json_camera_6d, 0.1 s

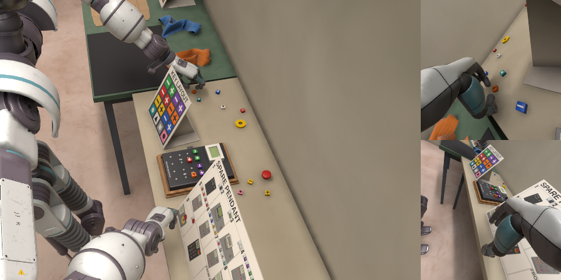R -153 298 1370, 1 63 78, 37 -73 58, 70, tips 21 13 153, 30 103 155, 6 104 155. L -77 -233 1962, 21 56 80, -95 -8 31, 13, tips 24 -35 133, 26 -82 135, 9 -55 92. Base. Camera 2094, 1 -67 -74
{"right": {"position": [-0.153, 0.298, 1.370], "rotation": [-0.930, -0.281, 0.238, 0.368, -0.726, 0.581], "gripper": 0.070, "thumb": [0.021, 0.013, 0.153], "index": [0.030, 0.103, 0.155], "middle": [0.006, 0.104, 0.155]}, "left": {"position": [-0.077, -0.233, 1.962], "rotation": [-0.239, 0.823, -0.516, -0.947, -0.081, 0.311], "gripper": 0.013, "thumb": [0.024, -0.035, 0.133], "index": [0.026, -0.082, 0.135], "middle": [0.009, -0.055, 0.092]}, "base": [0.000, 0.000, 0.000]}

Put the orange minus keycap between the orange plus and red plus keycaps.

{"right": {"position": [-0.153, 0.298, 1.370], "rotation": [-0.930, -0.281, 0.238, 0.368, -0.726, 0.581], "gripper": 0.070, "thumb": [0.021, 0.013, 0.153], "index": [0.030, 0.103, 0.155], "middle": [0.006, 0.104, 0.155]}, "left": {"position": [-0.073, -0.228, 1.959], "rotation": [-0.249, 0.819, -0.518, -0.946, -0.092, 0.310], "gripper": 0.013, "thumb": [0.024, -0.035, 0.133], "index": [0.026, -0.082, 0.135], "middle": [0.009, -0.055, 0.092]}, "base": [0.000, 0.000, 0.000]}
